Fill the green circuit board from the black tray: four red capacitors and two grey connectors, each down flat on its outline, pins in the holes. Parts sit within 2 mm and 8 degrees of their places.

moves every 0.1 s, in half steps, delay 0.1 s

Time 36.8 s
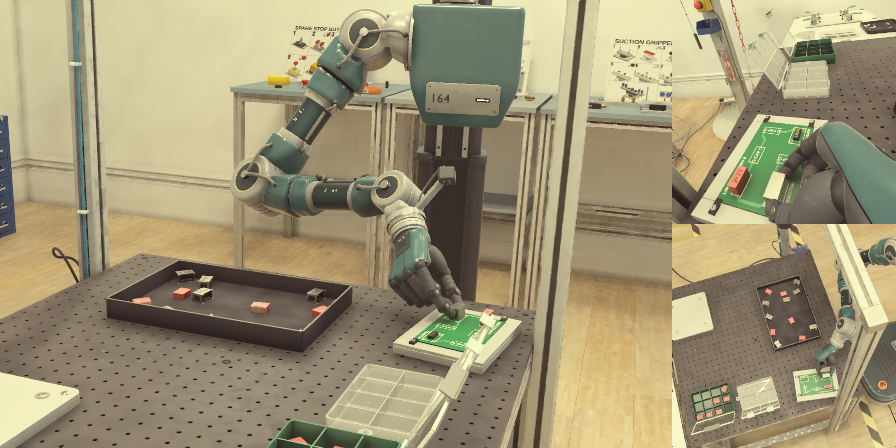C514 R545604541561572466452499412012t515529624i515565625m507546563r490543556l478541551e465580634

R503502501
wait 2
Rt502522493i504477492
Rt500502500i500498500
Rt500499500i500501500
Rt500499500i500501500
Rt500499499i500502499
Rt500498500i500502500
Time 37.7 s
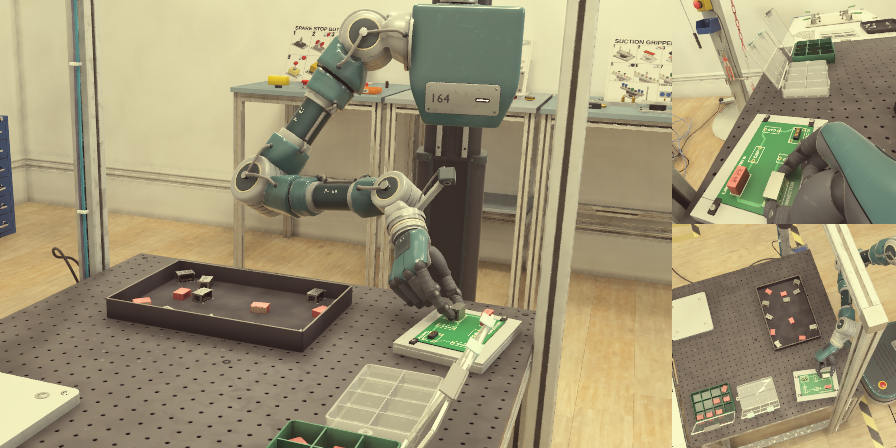C514 R545604541561572466452499412016t515526624i515568625m507546563r490543556l478541551e465580634

Rt500492500i500507500m500499504r500499502l500499502
Rt499492500m500498507r500500504l500499503
Rt499493500i500503500m500498507r500499505l501497504
Rt500499500m500499507r500499503l501499505
Rt500502500r500497504
Rm500500504r500498503l500500503
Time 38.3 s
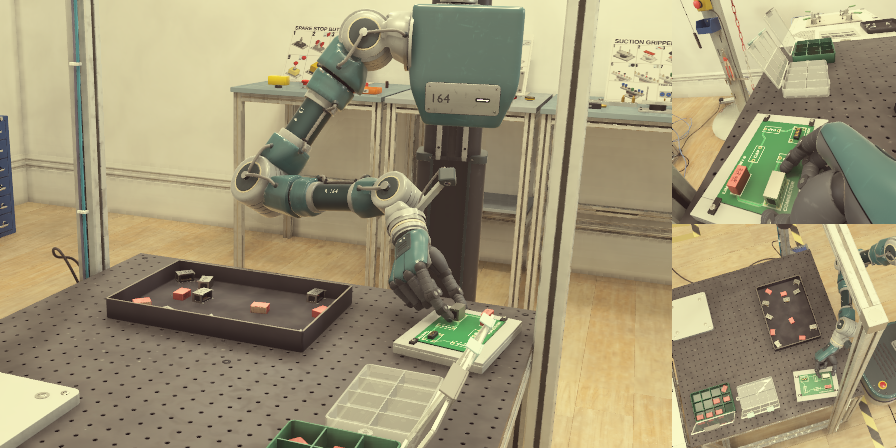C514 R545604541561572466452499412025t515518624i515574626m507543571r490542561l479539556e466580634

Rr500498503
Rr500500502l500500502
Rr500500502
R503494501
R503482501
R501472502499498503500t500499500
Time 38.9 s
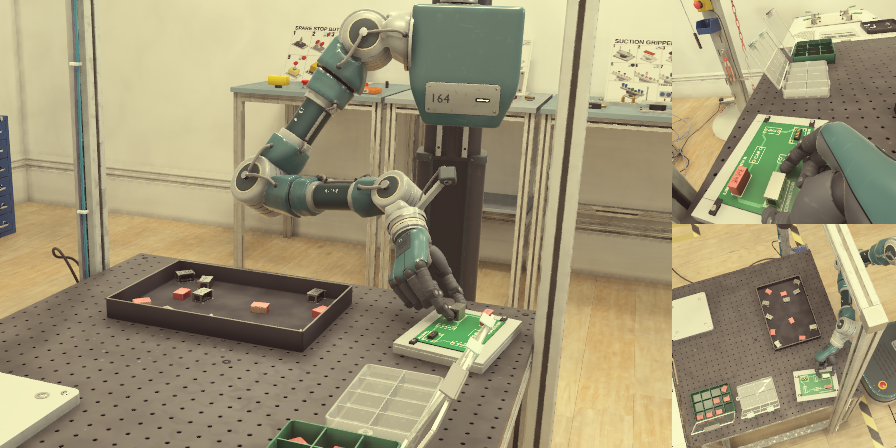C514 R545602541561572466452499412023t515520624i515574626m507543574r490540566l478539560e465580634

R499466503
R484470505504500507500
R458482509510498517500
R429494514515496528500e447450485
R406496519518496538500e436438487
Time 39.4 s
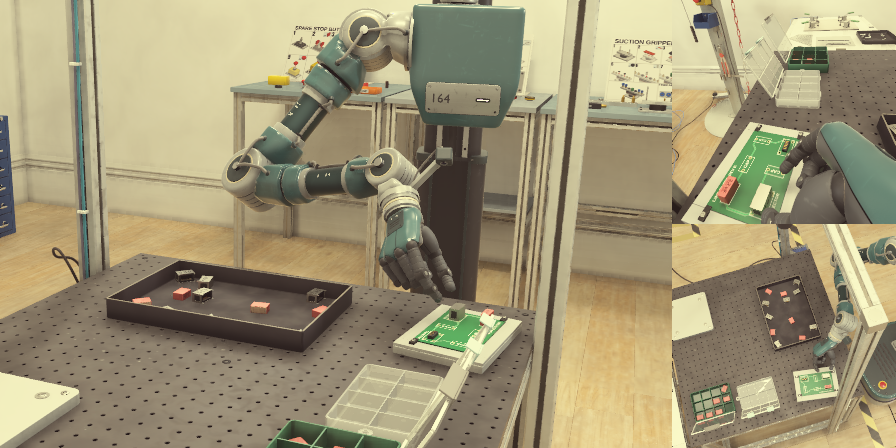C514 R536597543551581472454498411024t515519624i515574626m507543574r490540566l479539560e458573630

R396494521522496545500e440436489
R391494521523496547500e446436492
R391494521523496547500
R390498522523494547500
R390498522522494548500
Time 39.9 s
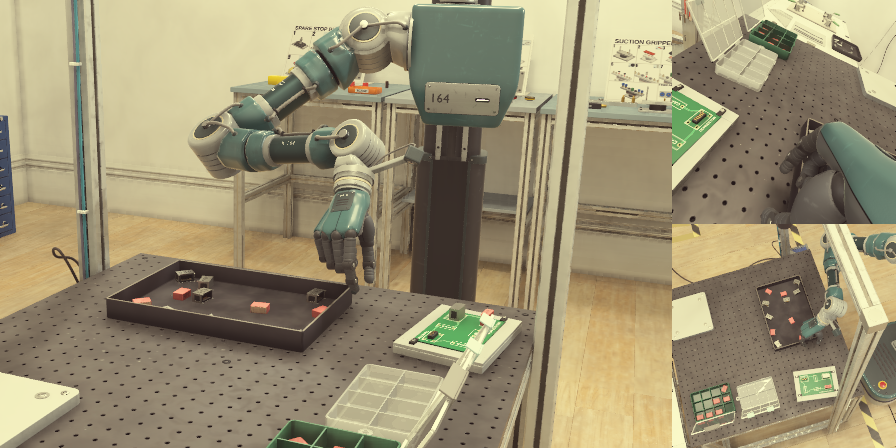C514 R504596550513599492459499409024t515519624i515574626m507543574r490540566l479539560e444557630

R390498522523496549500
R390500522523496549500
R390500522520496549500e473456514
R388502523519496547500
R388502523520496549500
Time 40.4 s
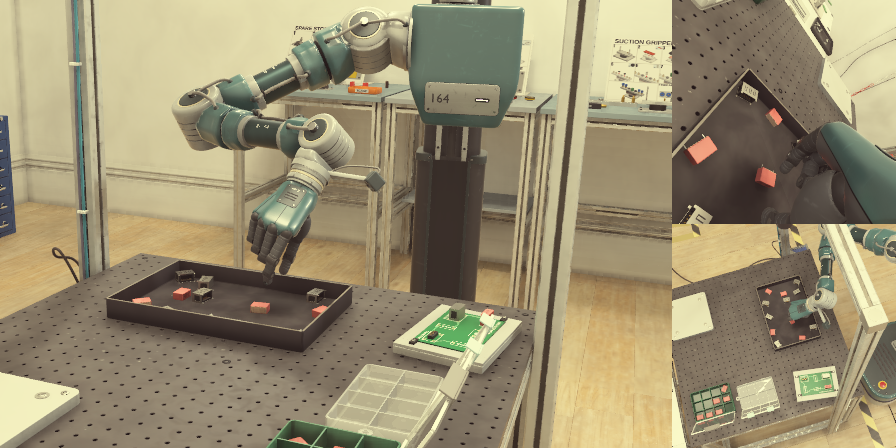C514 R471597556469594512463499407024t515519624i515574626m507543574r490540566l478539560e437545633

R390508522520498549500
R391518521519498547500
R405526520516496542500
R432526515511496531500
R463520508506498517500
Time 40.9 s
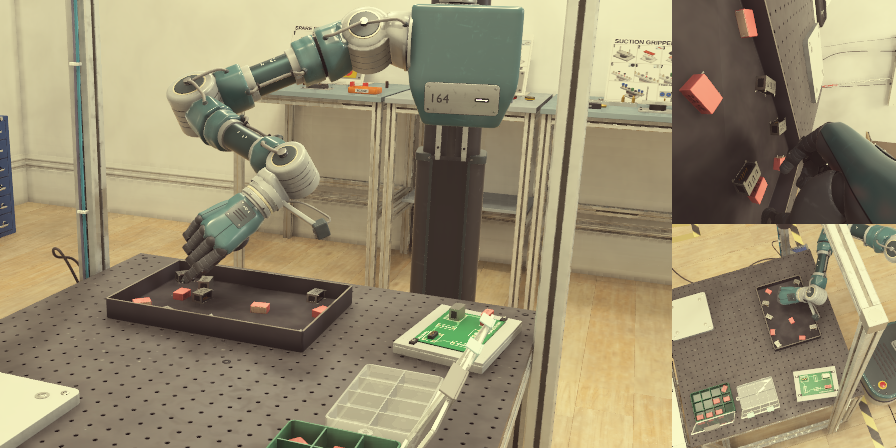C514 R443601562435572524466500406024t515519624i515574626m507543574r490540566l479539560e435542638

R487510505502500508500
R499502503
hold
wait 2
R504508500498500501500
R504518500
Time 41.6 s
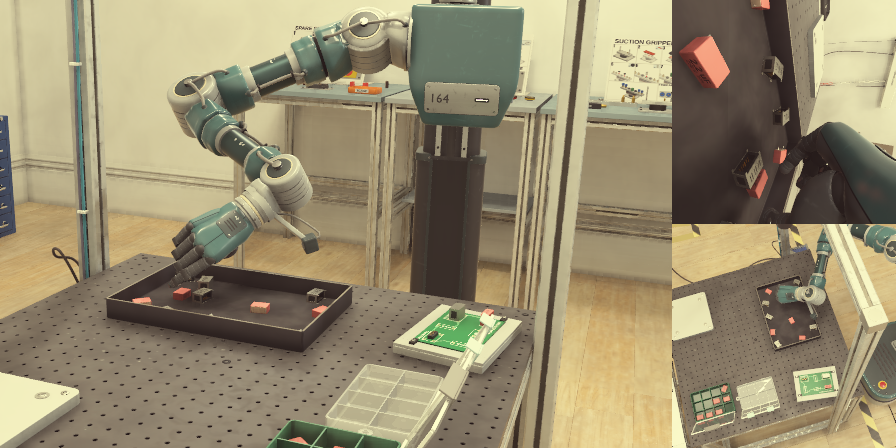C514 R440602563433570525466500406024t515519624i515574626m507543574r490540566l479539560e435542638

R503522498
R502520499e501502495
R503514501
R503506501
hold
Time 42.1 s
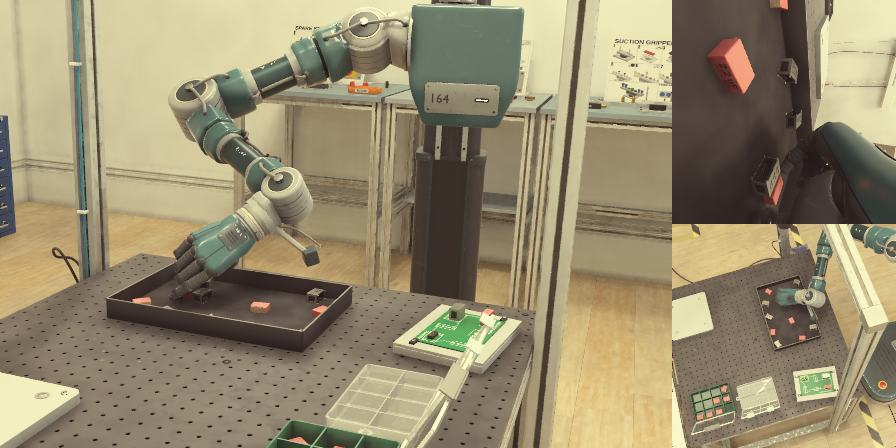C514 R441608562432569524466500406024t515519624i515574626m507543574r490540566l479539560e436544636

R501500502
hold
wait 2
R501498502500498500500t500502500i500497500
Rt500504500i500494500
Rt500504500
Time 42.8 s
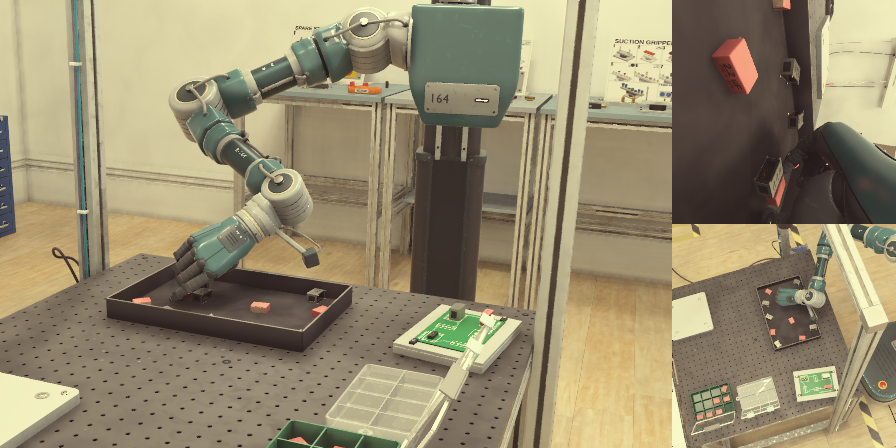C514 R441608562432570524466500406024t515519624i515573626m507543574r490540566l479539560e436544637

R503498501t500504500i500494500
Rt500503500i500494500
Rt500503500i500494500
Rt500503500i500494500
Rt500499500i500498499
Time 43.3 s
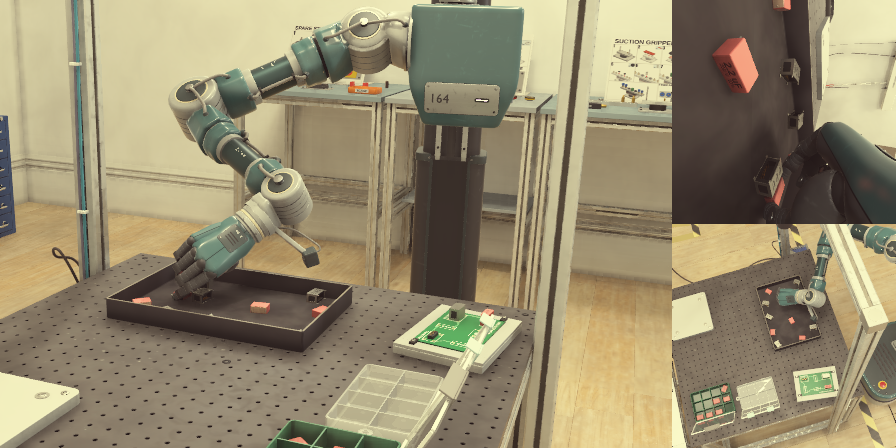C514 R441608562432570524467500406014t515524624i515564626m507543574r490540566l479539560e436544637

Rt501515497i503485495m500500498r500501499l500500499
Rt503530490i506472487m500500497r500500497l501500497
Rt504540482i507464480
Rm500500497r500500497
Rt505539482i508463480m500500497r500500497l501500498
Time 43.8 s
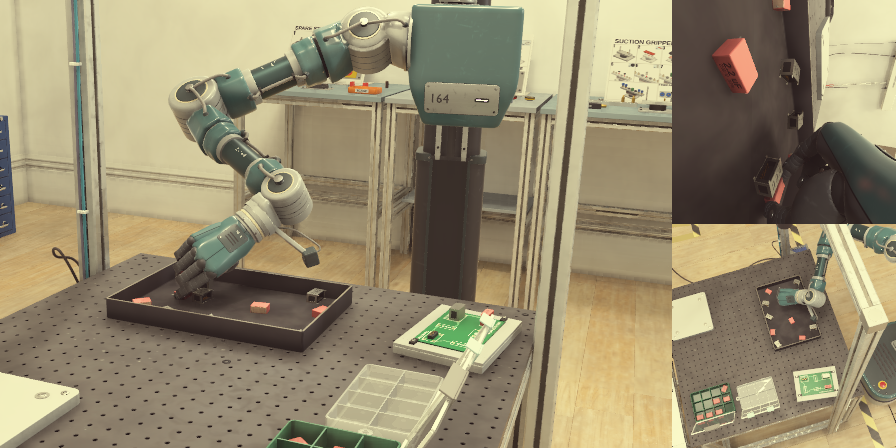C514 R441608562432570524467500406011t515527624i515562625m507543572r491540563l479539557e436544637

Rt505538483m500500497l500500498
Rm500500497r500500497l500500498
R501496502m500500497r500500497l500500498
R503486501
R507474500499500498500m500500497r499501498l500501498
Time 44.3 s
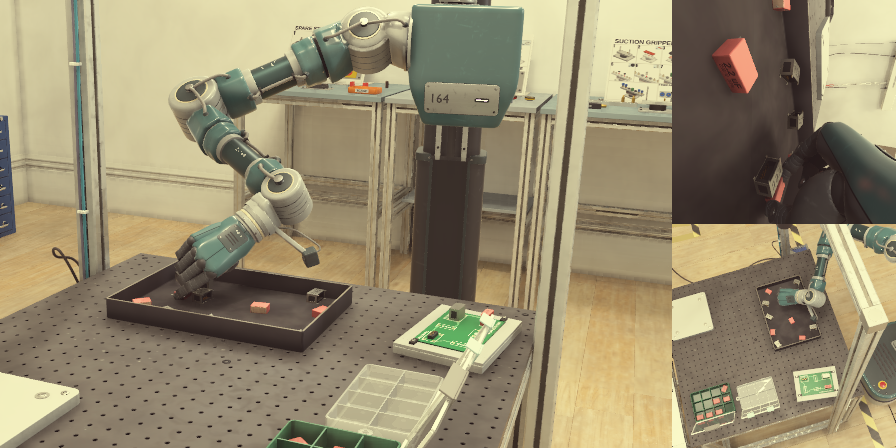C514 R441607562432570524467500406010t515527624i515562625m507544567r491540559l479539554e435544637

R527458495497502490500
R553446487493504481500
R581452475489504469500m500501498r500501499l500501498
R600468468485504460500
R608482466483504456500
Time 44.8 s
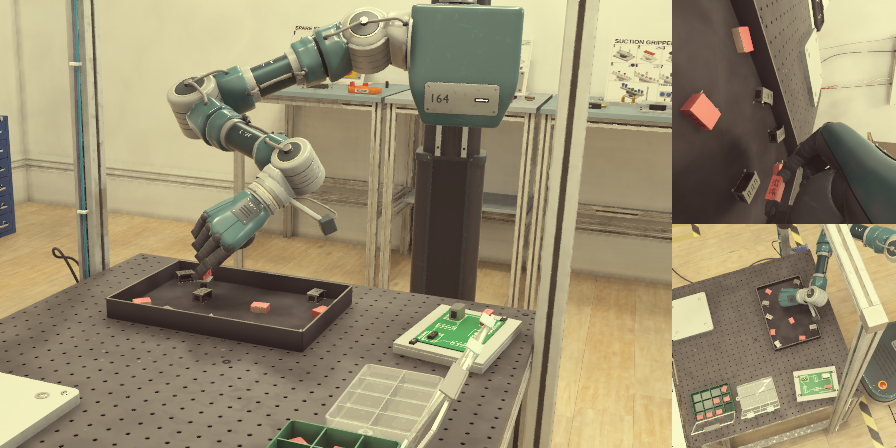C514 R455597558447582520464500407011t515527624i515562625m507544564r490541557l478541552e436544633

R609492465483504456500r500501499l500501499e520524467
R608498466483504456500
R608498466481504457500
R606498467481504457500
R605498465481504457500
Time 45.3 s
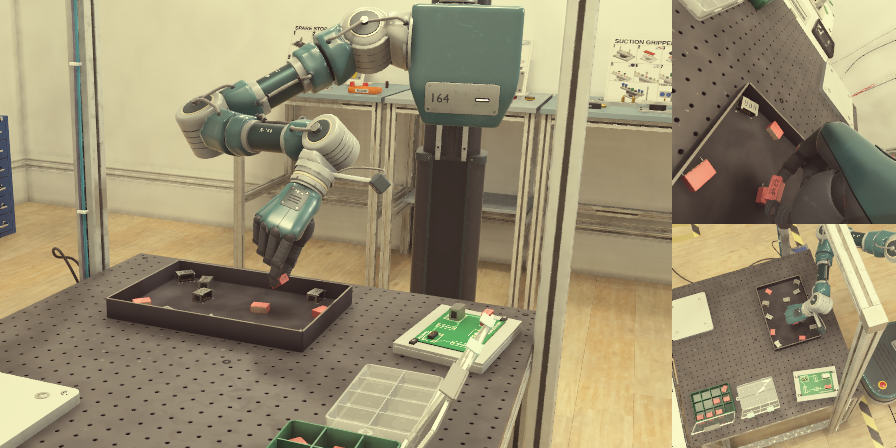C514 R486596547485599506461499408011t515527624i515562625m507545563r490542556l478542551e444554625

R603500466481504457500
R604500468481504457500e535538484
R607500468480506458500e538540486
R607500468480506458500e544546492
R608500470479504457500e549550496
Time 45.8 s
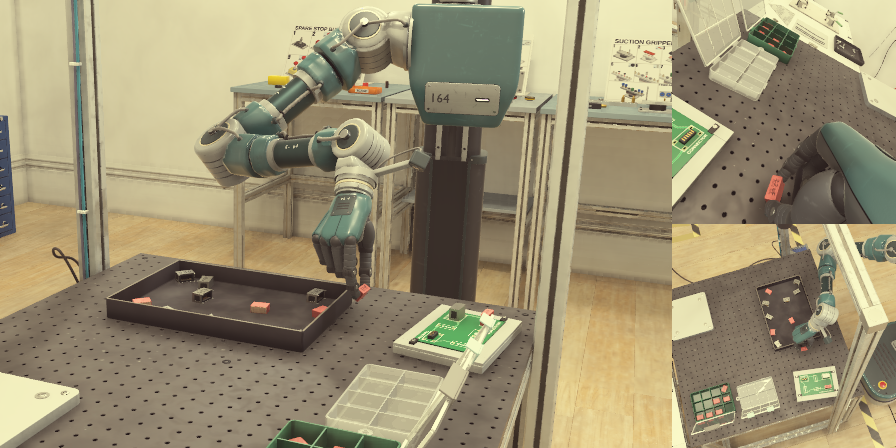C514 R516596537524596488456500410011t515527624i515562625m507545563r490542556l478542551e455566620

R608502470477504458500e556552499
R607510468478504460500e562556502
R603516469479504461500e567554507
R580518478484504470500e556542511
R551518488489502481500
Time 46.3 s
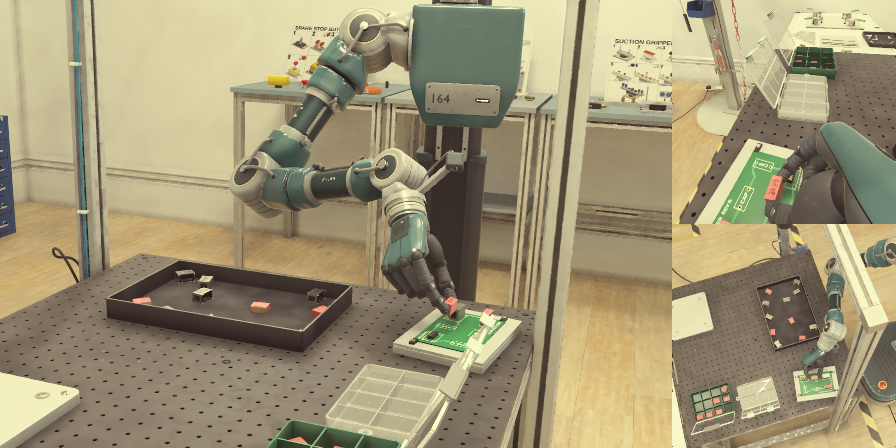C514 R545598527557577470453501412011t515527624i515562625m507545563r490542556l478542551e471579620

R523512496
R506504499
hold
hold
hold
R500504500497500499500
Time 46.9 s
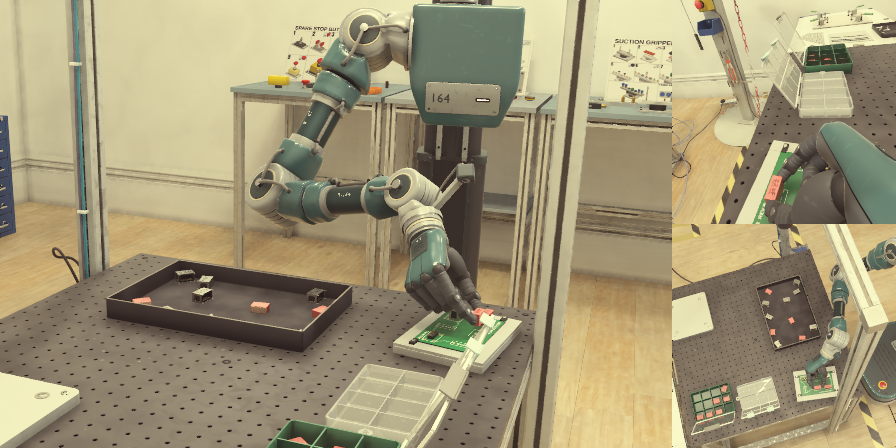C514 R550600526561572467453500412011t515527624i515562625m507545563r490542556l478542551e474581621

R500510500495502499500
R500512500
R501510502
R501508502
R501506502
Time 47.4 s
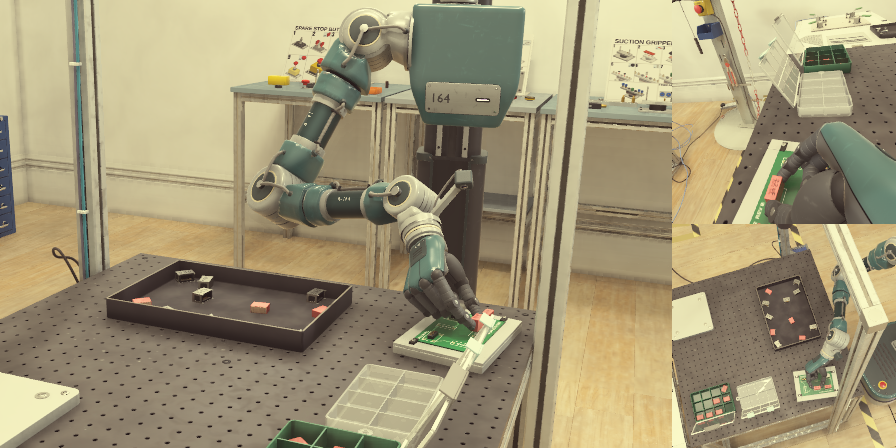C514 R549602525561571465452498412011t515527624i515562625m507545563r490542556l478542551e474582623

R503504501
hold
hold
R504504502
R505502504
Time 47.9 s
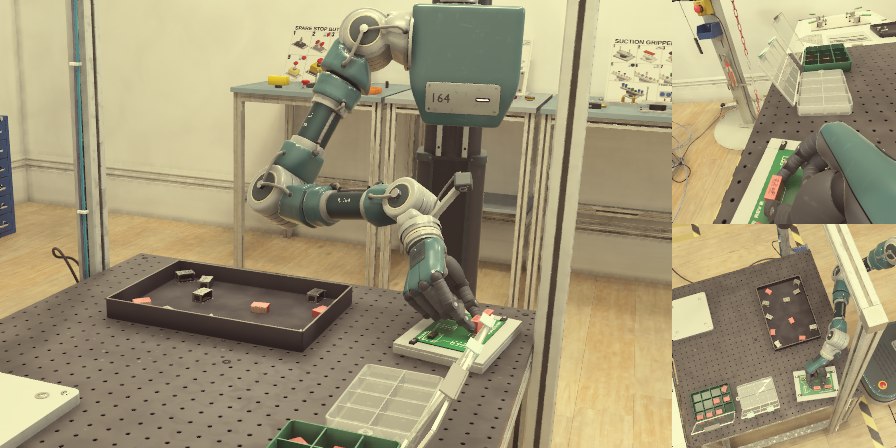C514 R549602525561571465452498412011t516527624i515562625m507545563r490542556l478542551e475582623

R503502505
R501502502
R498500501
R499500498
R501502497
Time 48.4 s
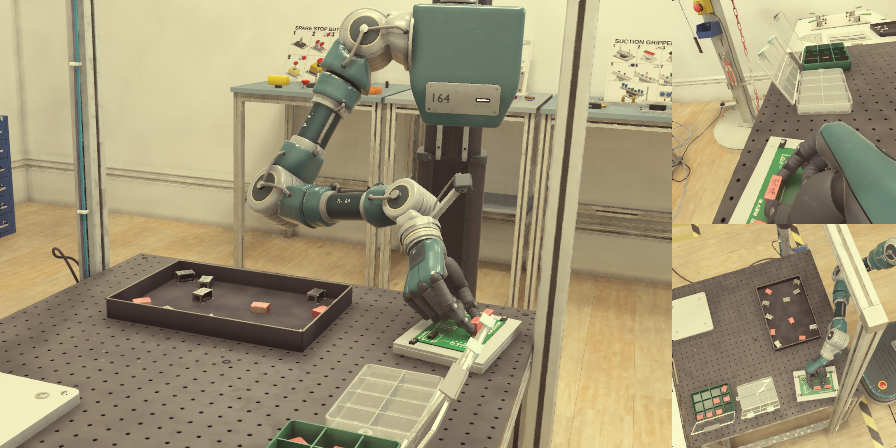C514 R549603525561571465452499412011t515527624i515562625m507545563r490542556l478542551e474582623

R503502498
R504502500
R503502501
R501502502
R501502502
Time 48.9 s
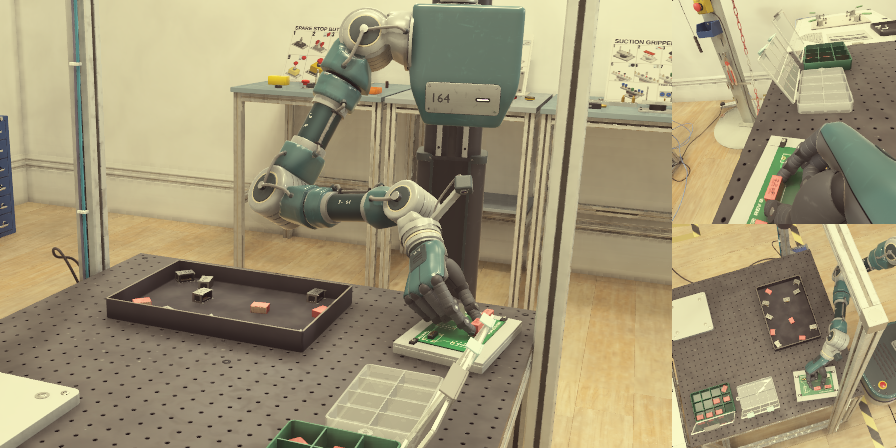C514 R550604525561571465452499412011t516527624i515562625m507545563r490542556l478542551e475583624

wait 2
Rt502521494i503480493
Rt499500500i500499500
Rt500499500i500501500
Rt500499500i500501500
Rt500499500i500502500
Rt500498500i500502500
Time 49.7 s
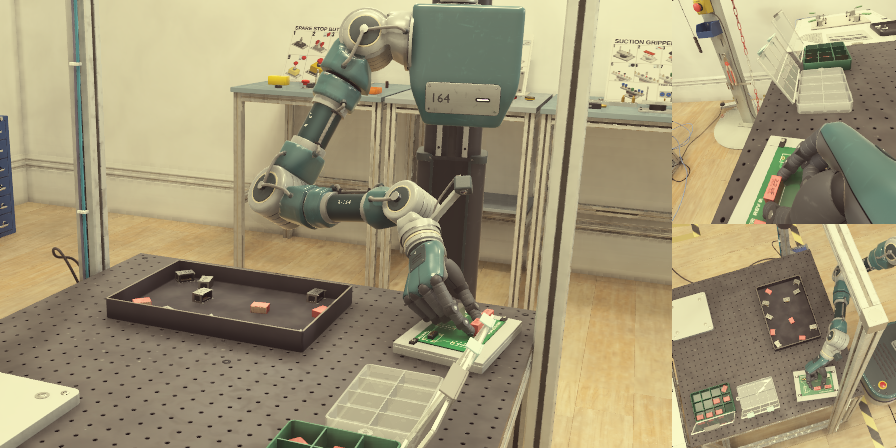C514 R549604525561571465452499412015t516525624i515564626m507545563r490542556l478542551e475583624

Rt500495500i500507500m500500503r500500503l500498503
Rt499496500m499500506r500499504
Rt499498500r500498508l501498506
Rm499500506l501500504
Rt499500500m500500502l501500502
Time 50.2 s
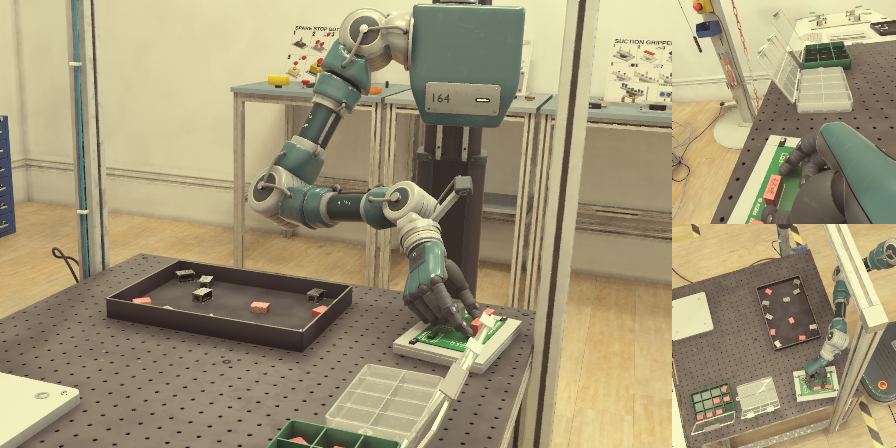C514 R549604525561571465452499412022t515521624i515571626m506544568r490540562l478540555e475583624

R502498499m500500502r500500502l500500502
Rm500500502r500500502
R502496499t500501500
R500496500m500500502l500500502
R500496500m500500502
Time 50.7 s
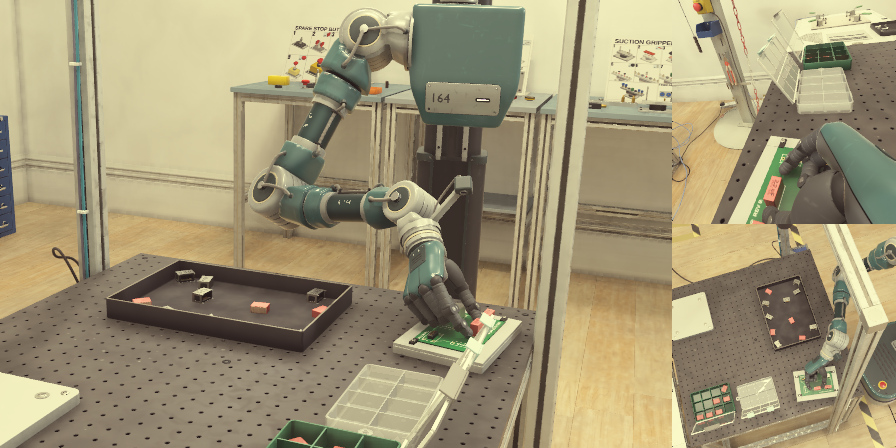C514 R549603525561571465452498412021t515522624i515572626m506544572r490540566l478540558e475582623

R500496500
Rl501499501
Rm500500501
hold
hold
R502498503
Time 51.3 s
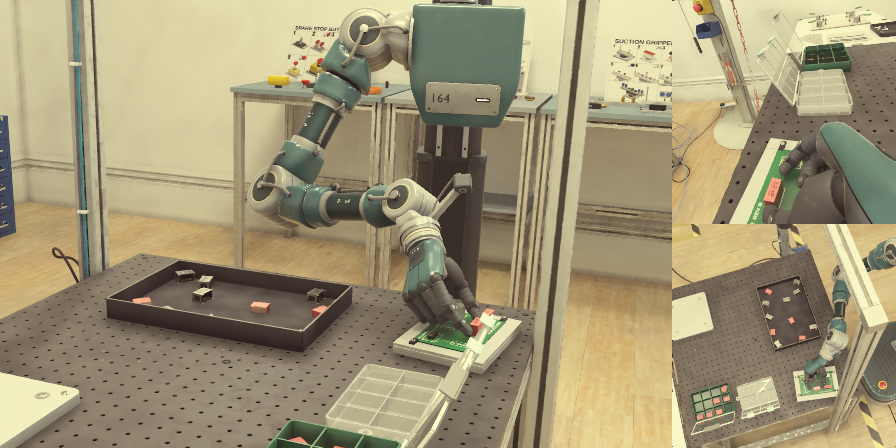C514 R549603525561571465452498412021t515522624i515572626m506544574r490540566l479539560e475582623

R501496506
R500494507
R499492505
R496488505
R492486507
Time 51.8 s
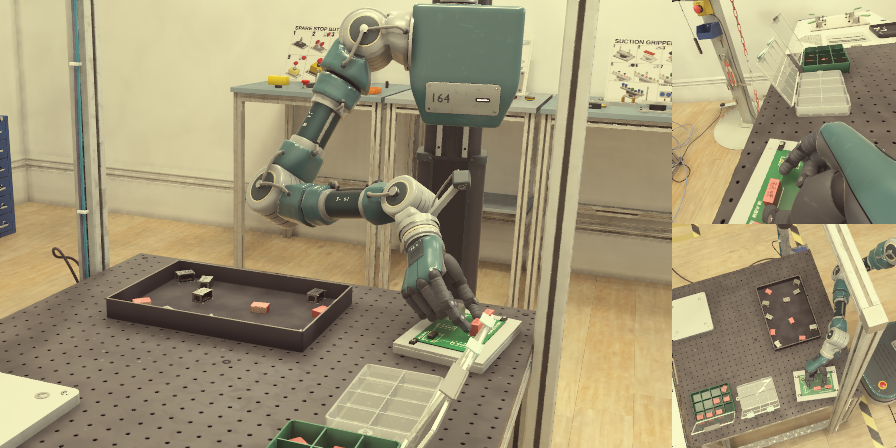C514 R548601526561571465452499412021t515522624i515572626m506544574r490540566l479539560e474582624

R494486506
R498484504501498502500
R494482501501490506500
R488482503503478510500
R480488505506462517500
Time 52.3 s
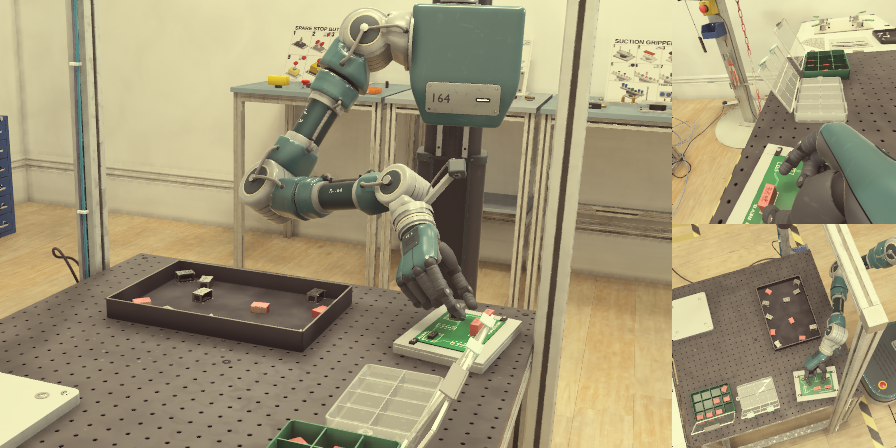C514 R546597527561574471459498409021t515522624i515572626m506544574r490540566l479539560e468578621

R473492509508448525500
R468494510507444531500
R467494511502442531500e441412461
R469494511500440531500
R469496511498442532500
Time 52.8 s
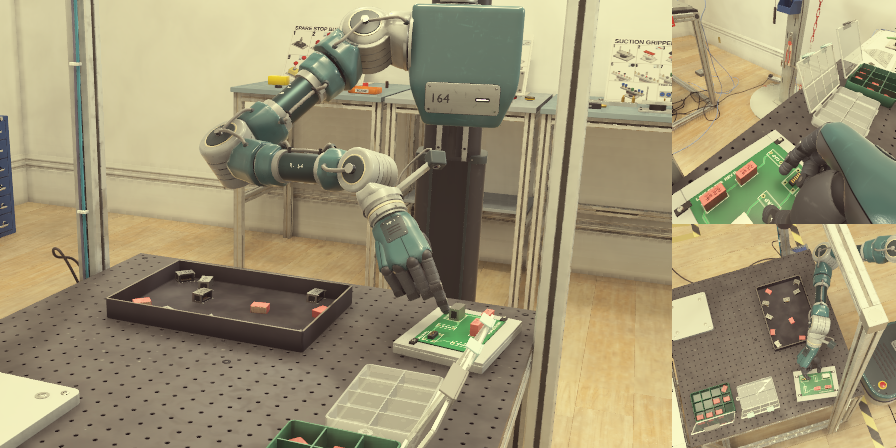C514 R537596531545589502510498401021t515522624i515572626m506544574r490540566l479539560e452556611

R471496513493442532500
R472496515490440529500
R473498516486440527500
R471500517483442526500
R471498517480442526500
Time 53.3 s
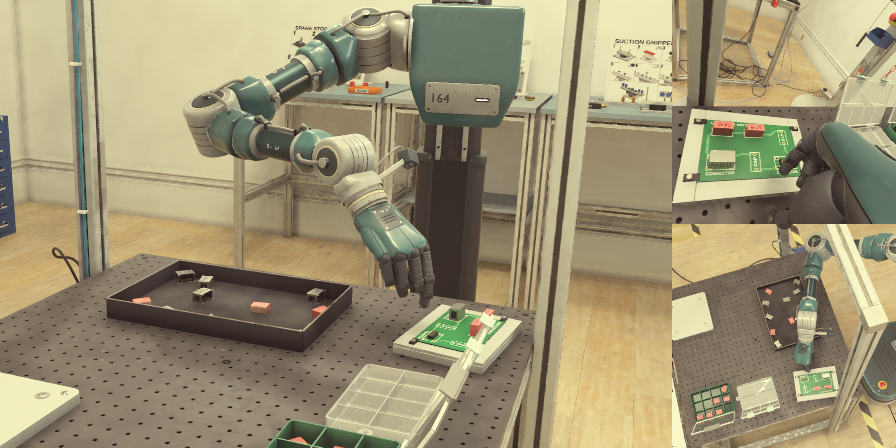C514 R527596535514599509562498421021t515522624i515572626m506544574r490540566l479539560e447545607

R471498517478442522500
R469500519476442519500
R467500520474442518500
R468500521472442515500
R468500521472442512500t500497500i500502500
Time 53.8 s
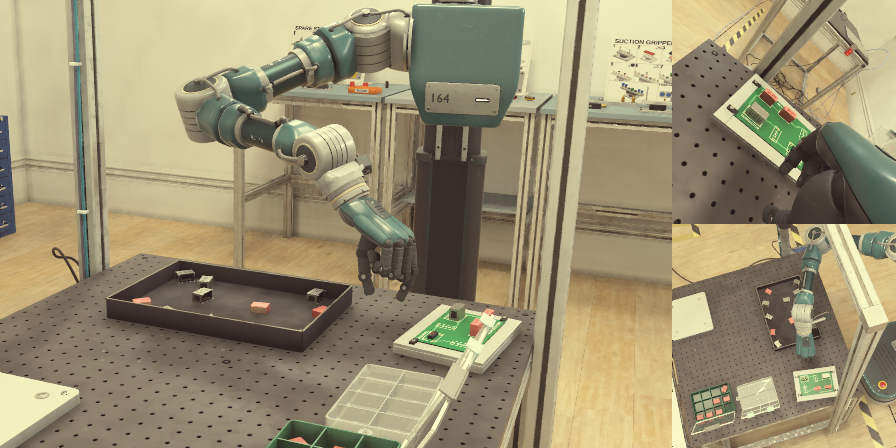C514 R517596539497599487594498466021t515522624i515572626m506544574r490540566l479539560e442540612

R466500521470442509500
R465502519470442504500t500498500
R463502520469442500500
R463502520468442498500
R462502518469440495500
